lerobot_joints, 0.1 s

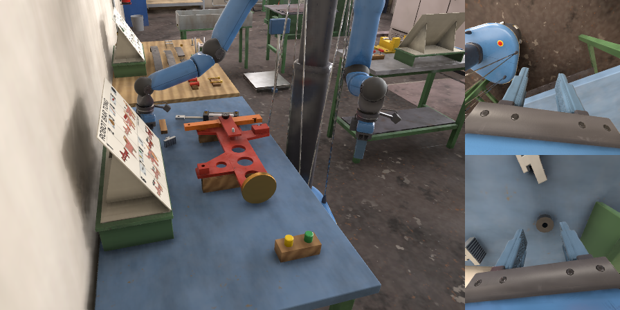R joints 33 28 52 0 -74 0, 527 -505 57, 8 -5 -100, 55 84 0, 56. L joints 16 -3 111 0 -108 -101, 398 308 148, 0 0 -100, 99 10 0, 46. Torso joints 830. Base. Camera 1491 351 765, -76 -36 -54, -43 90 0
{"right_j1.pos": 32.9, "right_j2.pos": 28.3, "right_j3.pos": 51.6, "right_j4.pos": -0.1, "right_j5.pos": -74.5, "right_j6.pos": 0.2, "right_grip.pos": 60, "left_j1.pos": 16.3, "left_j2.pos": -3.2, "left_j3.pos": 111.0, "left_j4.pos": -0.1, "left_j5.pos": -107.7, "left_j6.pos": -100.5, "left_grip.pos": 49, "t1.pos": 830.1, "forward.pos": 0.0, "left.pos": 0.0, "turn_left.pos": 0.0}

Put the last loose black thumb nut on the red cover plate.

{"right_j1.pos": 32.9, "right_j2.pos": 29.2, "right_j3.pos": 48.4, "right_j4.pos": 0.0, "right_j5.pos": -71.5, "right_j6.pos": -0.7, "right_grip.pos": 60, "left_j1.pos": 16.4, "left_j2.pos": -3.3, "left_j3.pos": 111.0, "left_j4.pos": -0.1, "left_j5.pos": -107.7, "left_j6.pos": -100.6, "left_grip.pos": 49, "t1.pos": 830.1, "forward.pos": 0.0, "left.pos": 0.0, "turn_left.pos": 0.0}
